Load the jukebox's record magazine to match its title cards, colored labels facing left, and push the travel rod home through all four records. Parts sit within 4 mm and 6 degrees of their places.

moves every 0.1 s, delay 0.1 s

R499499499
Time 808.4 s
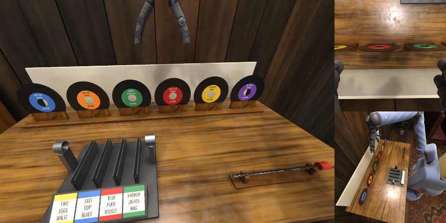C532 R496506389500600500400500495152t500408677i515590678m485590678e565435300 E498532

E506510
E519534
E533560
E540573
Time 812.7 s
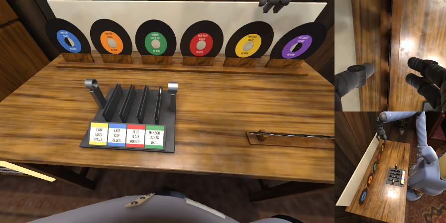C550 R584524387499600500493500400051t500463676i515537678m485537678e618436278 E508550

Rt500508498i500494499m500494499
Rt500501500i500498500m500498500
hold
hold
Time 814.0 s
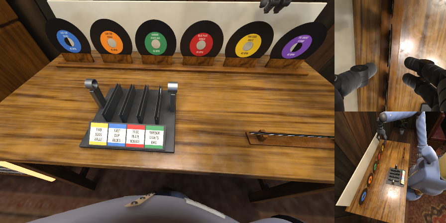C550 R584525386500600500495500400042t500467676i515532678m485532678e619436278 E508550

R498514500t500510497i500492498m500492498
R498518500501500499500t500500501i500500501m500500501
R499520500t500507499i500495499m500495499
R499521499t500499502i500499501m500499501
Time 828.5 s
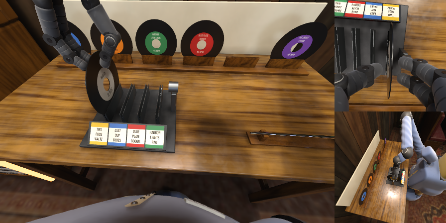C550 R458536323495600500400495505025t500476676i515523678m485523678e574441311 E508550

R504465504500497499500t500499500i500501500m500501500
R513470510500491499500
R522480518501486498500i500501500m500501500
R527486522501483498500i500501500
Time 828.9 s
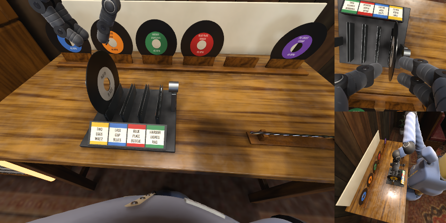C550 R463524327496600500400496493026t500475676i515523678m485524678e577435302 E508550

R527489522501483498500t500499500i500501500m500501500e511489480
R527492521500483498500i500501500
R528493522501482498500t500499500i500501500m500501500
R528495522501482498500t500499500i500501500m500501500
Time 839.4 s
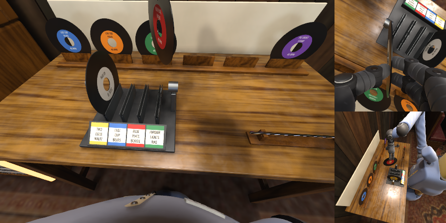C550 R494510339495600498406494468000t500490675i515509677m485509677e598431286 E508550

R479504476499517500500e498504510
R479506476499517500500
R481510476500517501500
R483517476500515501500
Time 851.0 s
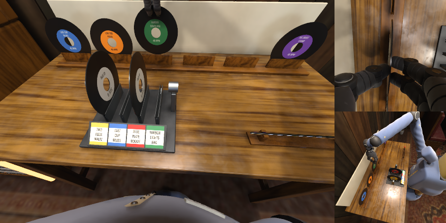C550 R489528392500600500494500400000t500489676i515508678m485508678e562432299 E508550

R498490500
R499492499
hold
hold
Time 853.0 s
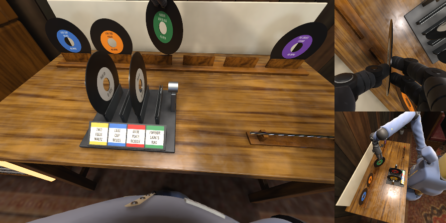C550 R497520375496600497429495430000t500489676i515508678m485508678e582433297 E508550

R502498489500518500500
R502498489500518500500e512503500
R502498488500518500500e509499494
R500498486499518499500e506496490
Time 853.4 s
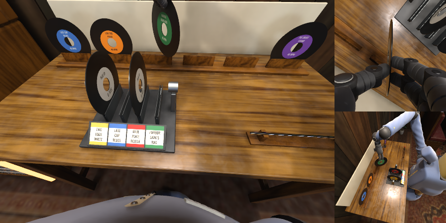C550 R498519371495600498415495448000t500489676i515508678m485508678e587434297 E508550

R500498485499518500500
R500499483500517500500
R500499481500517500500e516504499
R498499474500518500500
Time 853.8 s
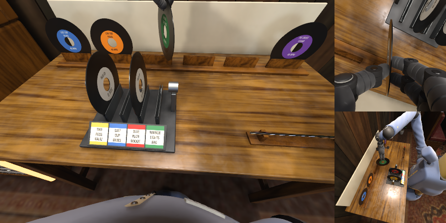C550 R499519364495600499403495475000t500489676i515508678m485508678e593434295 E508550

R496499467499517500500
R495501462499515500500e518504497
R494502460499513500500
R494503457500510500500
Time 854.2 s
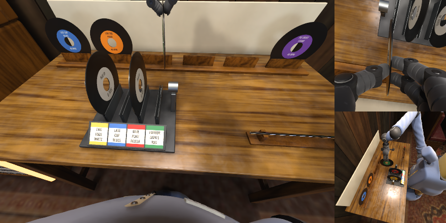C550 R498520352495600500400495495000t500489676i515508678m485508678e598435293 E508550

R494503457500506500500
R495505458499503500500e514503496
R495507460
R496507464
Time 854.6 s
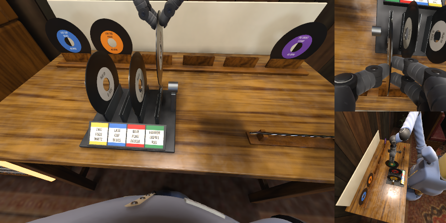C550 R496522334495600501400495504000t500489676i515508678m485508678e604436292 E508550

R497506470499500500500
R497504478
R497502485
R498501492
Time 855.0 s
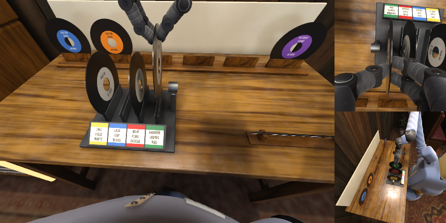C550 R495525323495600501400495504000t500489676i515508678m485508678e608437291 E508550

hold
Rt500513494i500491497m500488495
hold
hold
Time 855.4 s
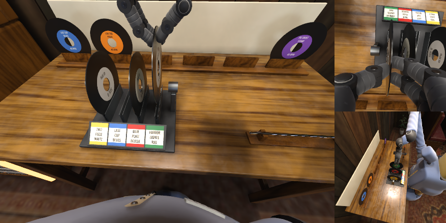C550 R495525322495600500400495504000t500489676i515509678m485508678e609438292 E508550

R498500499e502500498
R498501500
R498504499500501500500
R497506499
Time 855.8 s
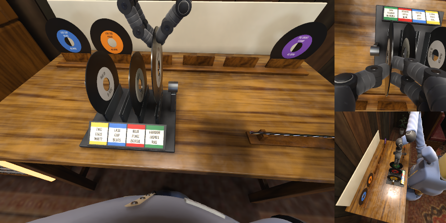C550 R495525322495600500400495504000t500489676i515509678m485508678e608438291 E508550

R498508499
R498510499
R499511499
R499511500
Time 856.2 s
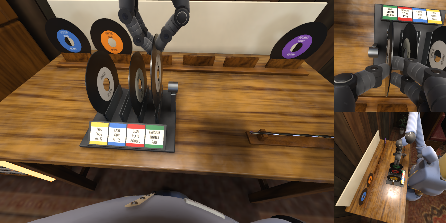C550 R494529322495600500400495505000t500489676i515509678m485508678e609439294 E508550

R499513500i500489495m500489495
R499515500
R499514499
R499513499e503505506
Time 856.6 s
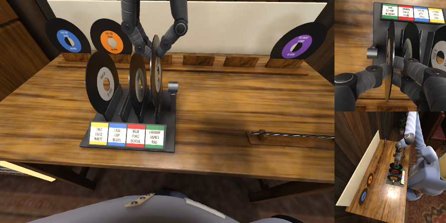C550 R494534322495600500400495505000t500490676i515509678m485508678e609442298 E508550

R499512499
R499510499
R499508499
R499506499
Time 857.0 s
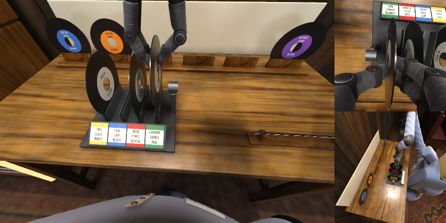C550 R494538322495600500400495505000t500490676i515509678m485508678e609443299 E508550

hold
hold
hold
R499499500
R499497500
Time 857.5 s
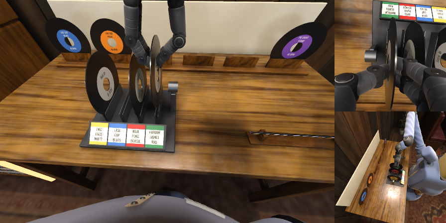C550 R494539322495600500400495505000t500492675i515507677m485506677e609443300 E508550

R499495499
R500494498501500501500
R500495498501499502500
hold
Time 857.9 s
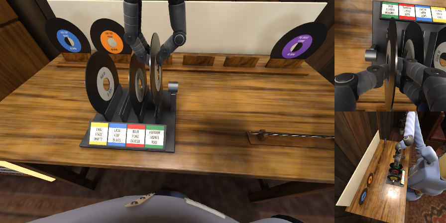C550 R494537322494600500400494505000t500492675i515507677m485506677e610443299 E508550

R500498499500499502500
hold
R500499499500499501500
hold
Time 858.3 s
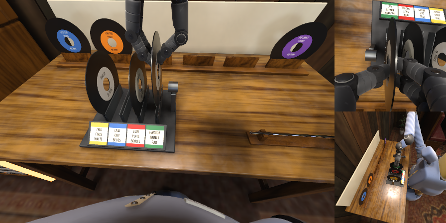C550 R495537322492600501400492503000t500492675i515507677m485506677e613444299 E508550

hold
R498499499
R498499498501500501500
R497500498
R498500498500500501500
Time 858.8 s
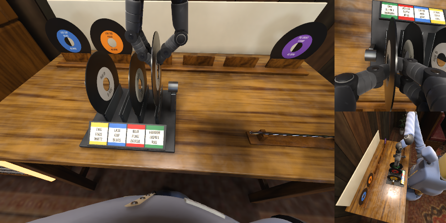C550 R495537322491600501400491503000t500492675i515507677m485506677e613444299 E508550

hold
hold
R499500499
R499502499
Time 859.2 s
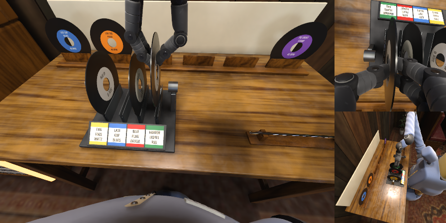C550 R494537322490599501401490503000t500492675i515507677m485506677e614445300 E508550

R499504499
R499506499
R498507499
R498506499e501502502
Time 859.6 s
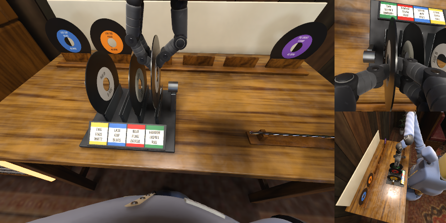C550 R494539322490599501401490503000t500492675i515507677m485506677e614446301 E508550

R499504499
R499503499
R499501499
hold
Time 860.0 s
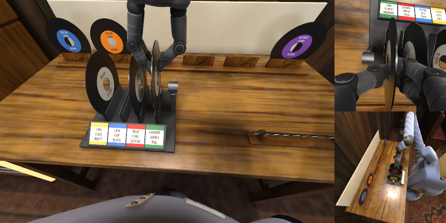C550 R494542322490599501401490503000t500492675i515507677m485506677e613446302 E508550

hold
R499501499
R499502499
R499504499
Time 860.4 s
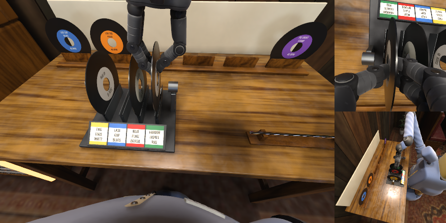C550 R494542321490599501401490503000t500492675i515507677m485506677e614447302 E508550

R499506499
R499507499
R499507500
R499505499
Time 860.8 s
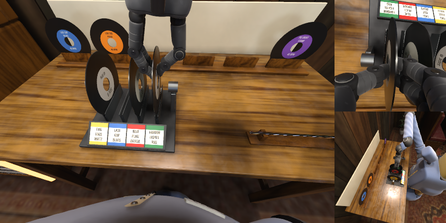C550 R494545321490599501401490503000t500492675i515507677m485506677e614448303 E508550

R499503499
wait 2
R499499499
hold
Rt500507497i500493497m500493497
Rt500502499i500498499m500498499
Rt500499500i500501500m500501500
Rt500498500i500502500m500502500
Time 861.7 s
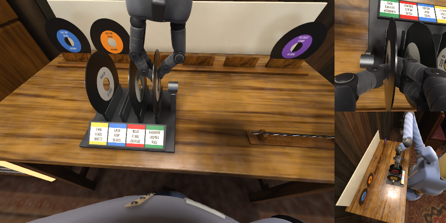C550 R494546321490599501401490503000t500490675i515508677m485507677e614448304 E508550

Rt500497500i500503500m500503500
Rt500497500i500504500m500504500
Rt500497500
hold
Ri500502500m500502500
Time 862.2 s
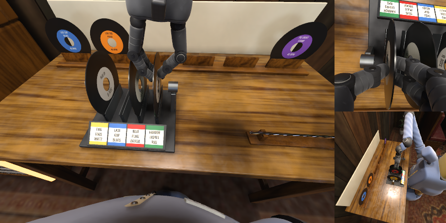C550 R494546321490599501401490503002t500487675i515512677m485511677e614448304 E508550

Rt500499500i500502500m500503500
Rt500498501
Ri500502501m500502501
hold
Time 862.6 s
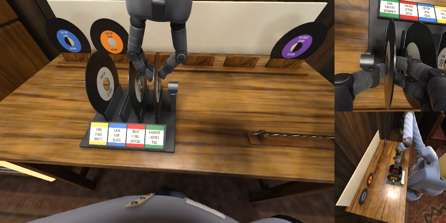C550 R494546321490599501401490503007t500485676i515514678m485514678e614448304 E508550

hold
R499497499
R499493499
R499487499e502495492
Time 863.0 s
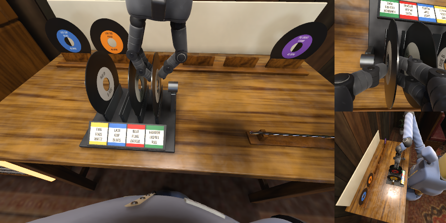C550 R494545321490599501401490503008t500484676i515515678m485515678e614448304 E508550

R499483499t500499500i500501500m500501500
R499479499
R499476499t500497500i500503500m500503500
R499473500
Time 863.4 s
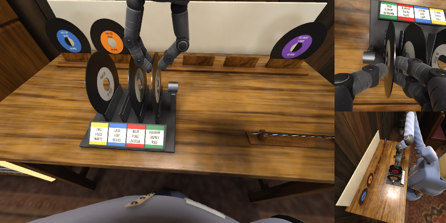C550 R494538321490599501401490503010t500483676i515516678m485515678e614446301 E508550

R499474500t500496500i500504500m500504500e500490484
R498477500
R499480499t500497500m500503500
R499486500
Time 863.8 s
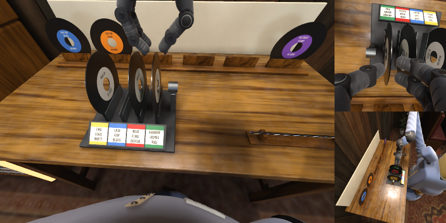C550 R494528322490599501401490503017t500479676i515519678m485519678e614442295 E508550

R499491499i500501500
R498495499
hold
hold
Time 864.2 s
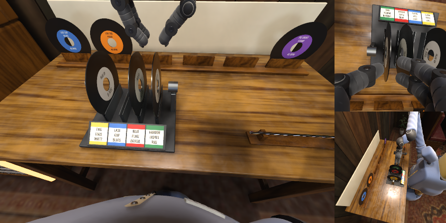C550 R494525322490599501401490503020t500478676i515520678m485521678e613440293 E508550

hold
B500501504
B499504514
B499509529
B498513543
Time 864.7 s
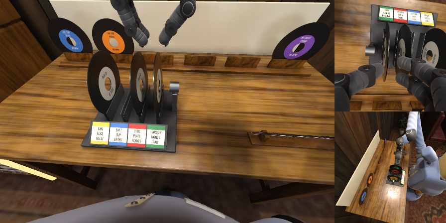C550 R494525322490599501401490503020t500478676i515520678m485521678e610440295 E508550

B497517556
R499499499 B496520566
B496522573
B496523575
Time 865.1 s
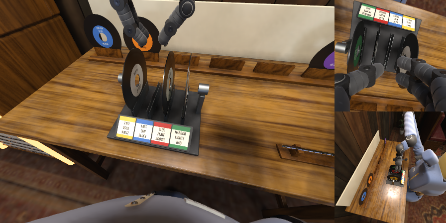C550 R494525322490599501401490503020t500478676i515520678m485521678e612440293 E508550

B496523574
B497521570
B497518561
B497515550
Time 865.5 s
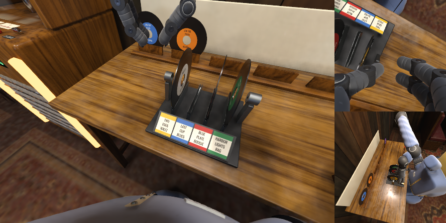C550 R494525322490600501401490503020t500478676i515520678m485521678e611440295 E508550

B498511536
B500506520
hold
hold
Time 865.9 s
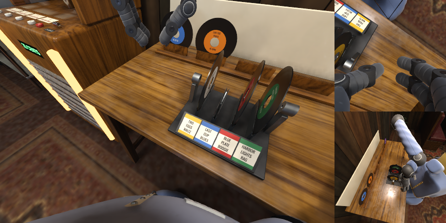C550 R495525322490600501401490503020t500478676i515521678m485521678e614440292 E508550

hold
hold
R499499504500499499500
R500498510500497499500t500499500i500501500m500501500
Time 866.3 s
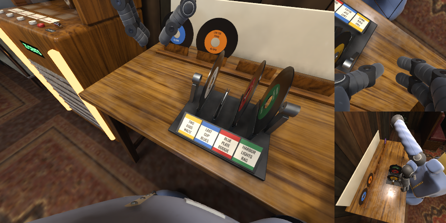C550 R494525322490599501401490503020t500478676i515521678m485521678e613440293 E508550

R501497517500495499500
R503497524501493498500t500498500i500502500m500502500
R504497532501490497500e487493498
R504497536501488497500t500498500i500502500m500502500
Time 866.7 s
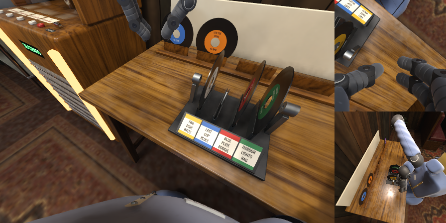C550 R496524330492600500401492494023t500477676i515522678m485522678e609439293 E508550

R505496538501488497500
R506496539501488497500t500498500i500502500m500502500e480492499
R505496539501488497500
R505496539502488497500
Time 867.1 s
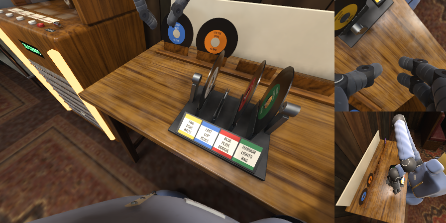C550 R498523347495600499403495477027t500475676i515524678m485524678e600435293 E508550

R505497539502488498500
R506498539502488498500i500501500m500501500e479495503
R506498539502488498500t500499500
R506497539502487498500
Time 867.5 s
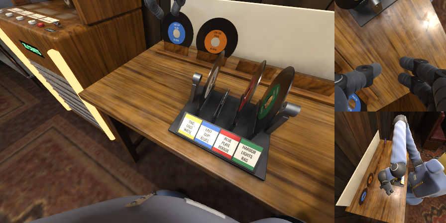C550 R501522363498600499408498460028t500474676i515525678m485525678e591433294 E508550

R506497539501487498500
R505499539501488499500e474498507
R504499540502488499500
R505499540502487499500
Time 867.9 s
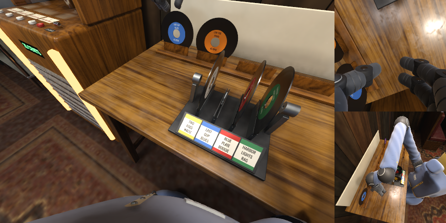C550 R504522380499600499417499444030t500473676i515525678m485525678e581433297 E508550

R505500540501487499500
R504500540501487499500
R504500540501487500500
R505501540501487500500
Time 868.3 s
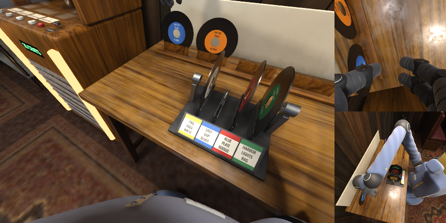C550 R506522397500600499429499429030t500473676i515525678m485525678e569434302 E508550

R507503540501488500500
R507504538502488500500
R507506531502490500500
R507508524501493499500e491513519
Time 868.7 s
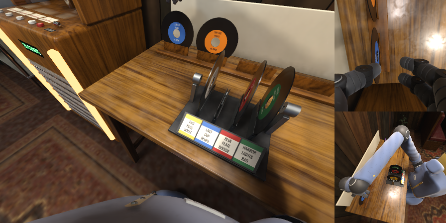C550 R509524414500600499443499418030t500473676i515525678m485525678e560438309 E508550

R505509515501496499500
R503507509501497500500
R501503503
hold
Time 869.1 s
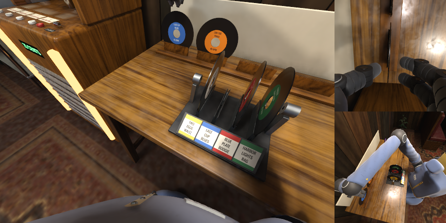C550 R511527419500600500448500415030t500473676i515525678m485525678e560441312 E508550

R498499499
hold
hold
hold
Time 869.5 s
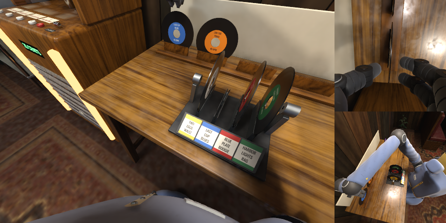C550 R512528420500600500448500414030t500473676i515525678m485525678e560441313 E508550

hold
R498498499
hold
R498499499
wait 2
R499501499
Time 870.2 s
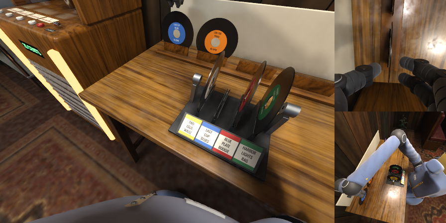C550 R511528420500600500448500414030t500473676i515525678m485525678e560441313 E508550

R499503499i500499499m500499499
R499507499t500501500
R499510498t500503500i500498500m500498500
R499514499t500503499i500497499m500497499
